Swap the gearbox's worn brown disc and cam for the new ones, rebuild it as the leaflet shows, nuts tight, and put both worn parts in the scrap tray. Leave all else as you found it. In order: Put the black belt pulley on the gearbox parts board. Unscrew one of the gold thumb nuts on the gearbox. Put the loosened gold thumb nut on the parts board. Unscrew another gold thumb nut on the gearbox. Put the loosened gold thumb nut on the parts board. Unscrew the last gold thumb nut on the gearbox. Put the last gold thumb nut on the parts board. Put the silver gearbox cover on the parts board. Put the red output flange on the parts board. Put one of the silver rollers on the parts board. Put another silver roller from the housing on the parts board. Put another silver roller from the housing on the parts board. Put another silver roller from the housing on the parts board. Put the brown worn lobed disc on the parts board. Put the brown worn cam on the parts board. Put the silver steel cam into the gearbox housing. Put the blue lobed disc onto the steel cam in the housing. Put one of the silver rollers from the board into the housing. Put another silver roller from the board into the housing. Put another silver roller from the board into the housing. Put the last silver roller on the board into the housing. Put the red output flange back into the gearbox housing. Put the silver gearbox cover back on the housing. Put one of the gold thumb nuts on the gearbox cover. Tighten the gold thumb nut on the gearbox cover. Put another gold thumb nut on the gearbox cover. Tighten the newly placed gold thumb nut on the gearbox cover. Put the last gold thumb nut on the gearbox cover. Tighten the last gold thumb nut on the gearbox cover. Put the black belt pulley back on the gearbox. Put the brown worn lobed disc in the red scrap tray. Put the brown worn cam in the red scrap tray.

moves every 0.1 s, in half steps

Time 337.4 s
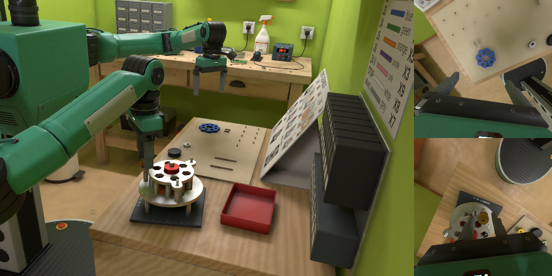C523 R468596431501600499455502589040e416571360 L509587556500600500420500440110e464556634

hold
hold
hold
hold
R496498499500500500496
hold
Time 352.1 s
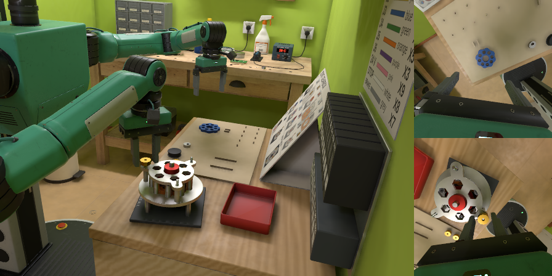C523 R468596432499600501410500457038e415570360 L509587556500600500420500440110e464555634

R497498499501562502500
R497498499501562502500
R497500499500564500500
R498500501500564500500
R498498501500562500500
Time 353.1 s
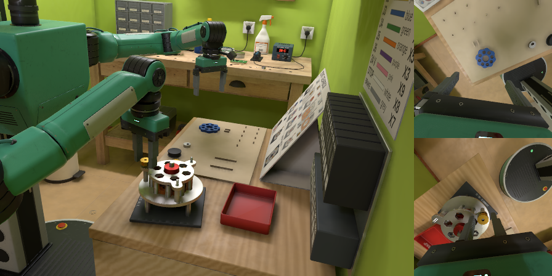C523 R468596431499600502425498566038e415571360 L509587556500600500420500440110e464555634

R498498501498564501500
R498498501498556501500
R500500500500532500500
hold
hold
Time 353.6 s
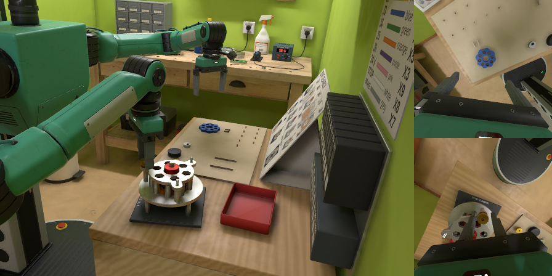C523 R468597432500600502454498589038e415572360 L509587556500600500420500440110e464555634

hold
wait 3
R497498499500500500496
hold
R498498501500500500496
hold
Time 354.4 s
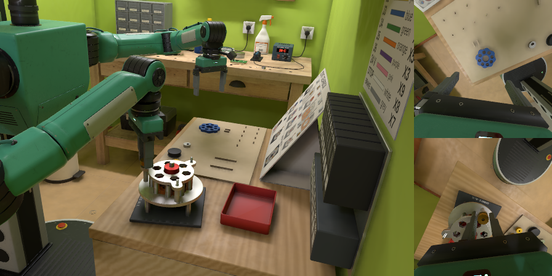C523 R468597431500600502454498589029e415572360 L509587556500600500420500440110e464555634

R498498501500500500496
hold
R497498499500500500496
hold
R498498501500500500496
hold
R498498501500500500496
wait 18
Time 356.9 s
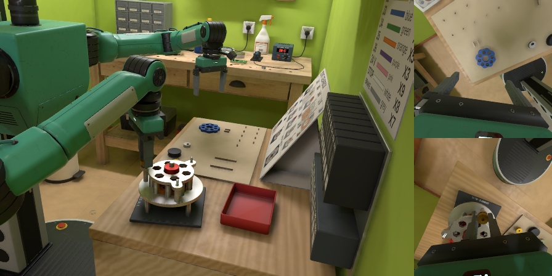C523 R468596432500600502454498589024e415572360 L509587556500600500420500440110e464555634

R498498501500496500500
R498498501500484500500
R498498501500474500500
R498498501500470500500
R498498501502468499500
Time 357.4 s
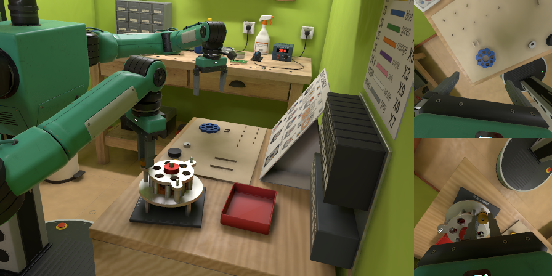C523 R468596432499600502438498579024e415572360 L509587556500600500420500440110e464555634

R497498499501468497500
R497498499499468498500
R497498499500468500500
R498498501500468500500
R498498501499470498500
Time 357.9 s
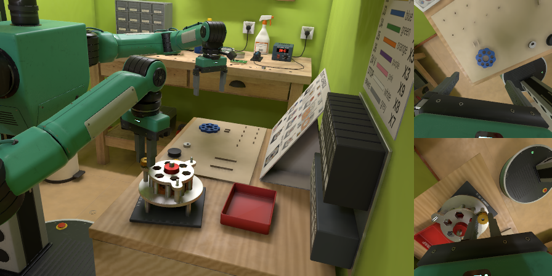C523 R468596432499600502418498557024e415572360 L509587556500600500420500440110e464555634

R498498501500470500500
R497498499500468500500
R497498499499468498500
R497498499500468500500
R497498499500468500500
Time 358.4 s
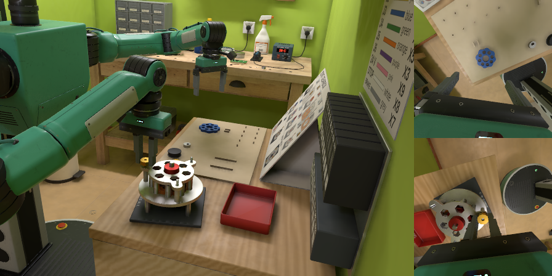C523 R468596432499600502405499532024e415571360 L509587556500600500420500440110e464555634

R497498499501470497500
R498498501501470497500
R498498501500468500500
R498498501500472500500
R498498501500484500500
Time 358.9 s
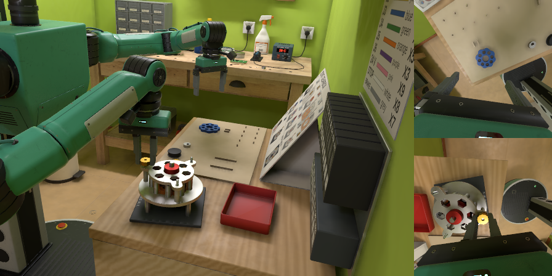C523 R468596432499600502400499506024e415571360 L509587556500600500420500440110e464555634

hold
hold
R497498499500490500500
R497498499499464498500
R497498499499438498500
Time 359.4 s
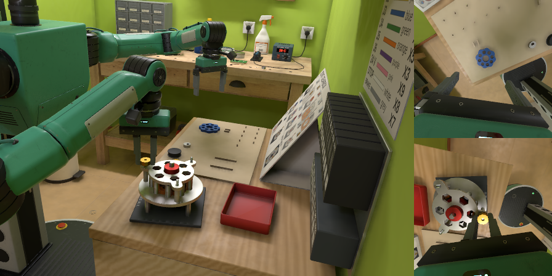C523 R468596432499600501401499487024e415571360 L509587556500600500420500440110e464555634

R497498499499426498500
R497498499501424497500
R497498499501424497500
R497498499501424497500
R498498501499424498500
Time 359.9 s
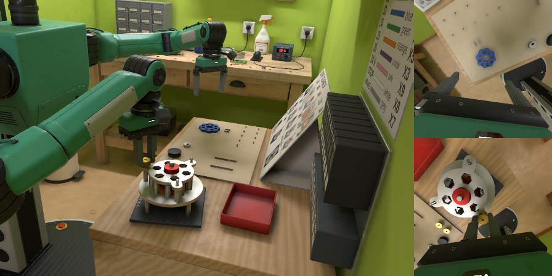C523 R467596432499600501432500427024e415571360 L509587556500600500420500440110e464555634

R498498501499424498500
R498498501501424497500
R498498501501424497500
R498498501501424497500
R498498501501424497500
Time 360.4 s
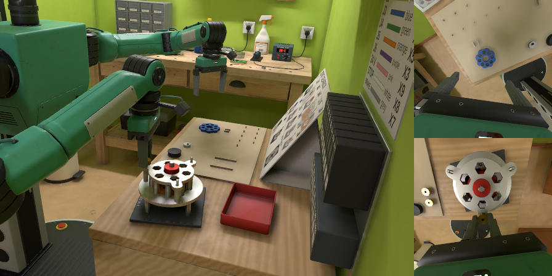C523 R467596431500600501495501400024e415571360 L509587556500600500420500440110e464555634

R498498501501424497500
R498498501499424498500
R498498501500432500500
R498498501500460500500
hold
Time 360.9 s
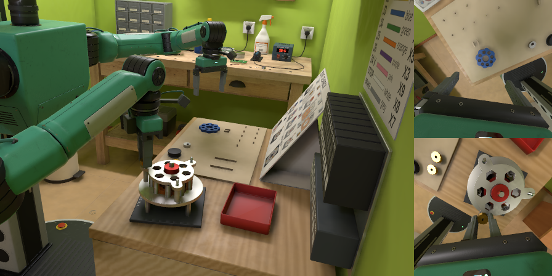C523 R467596431500600501546501411024e415571360 L509587556500600500420500440110e464555634

hold
R498498501500500500500
hold
Re499492498
R498496501
Re499486498
